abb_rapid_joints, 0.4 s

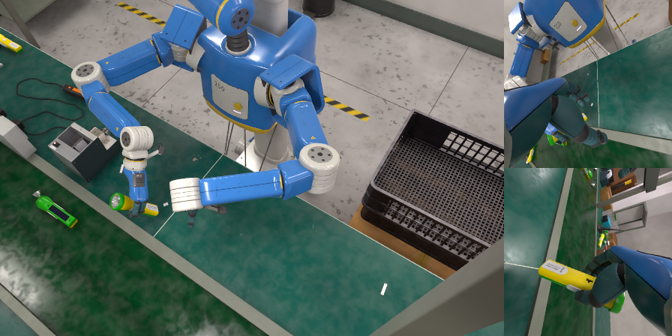R joints 79 45 -65 109 51 -72 20, 601 -10 939, 39 -29 -88, 59 81 0, 31, tips 14 23 124, 21 69 125, 3 69 125. L joints 93 70 -73 91 131 -89 -99, 537 186 1024, 30 -2 -95, 73 65 22, 71, tips 16 -4 125, 21 -90 126, 4 -90 125. Torso joints 497. Base. Camera 778 636 2023, -39 -34 -86, -59 81 -5
T_ROB_R: MoveAbsJ [79.4,45.5,-64.8,109.3,51.2,-71.8,20.5], vmax, fine, tool0;
T_ROB_R: g_MoveTo 30.8;
T_ROB_R: Set_thumb [14.0,22.9,124.0];
T_ROB_R: Set_index [21.4,68.6,125.4];
T_ROB_R: Set_middle [3.4,68.8,125.2];
T_ROB_L: MoveAbsJ [92.6,69.7,-72.6,91.5,130.8,-89.4,-99.1], vmax, fine, tool0;
T_ROB_L: g_MoveTo 71.0;
T_ROB_L: Set_thumb [15.5,-3.8,124.7];
T_ROB_L: Set_index [21.5,-89.5,125.8];
T_ROB_L: Set_middle [3.6,-90.1,125.4];
Set_torso [497.3];
Set_base [0.0,0.0,0.0];

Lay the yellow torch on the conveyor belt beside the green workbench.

T_ROB_R: MoveAbsJ [74.8,38.0,-56.9,77.8,71.1,-62.8,13.5], vmax, fine, tool0;
T_ROB_R: g_MoveTo 16.2;
T_ROB_R: Set_thumb [16.5,54.0,113.2];
T_ROB_R: Set_index [20.7,46.5,117.8];
T_ROB_R: Set_middle [3.6,57.4,120.9];
T_ROB_L: MoveAbsJ [92.5,69.7,-72.6,91.6,130.8,-89.3,-99.1], vmax, fine, tool0;
T_ROB_L: g_MoveTo 70.7;
T_ROB_L: Set_thumb [15.4,-4.1,124.7];
T_ROB_L: Set_index [21.5,-89.6,125.8];
T_ROB_L: Set_middle [3.6,-90.2,125.5];
Set_base [0.1,-0.1,0.0];
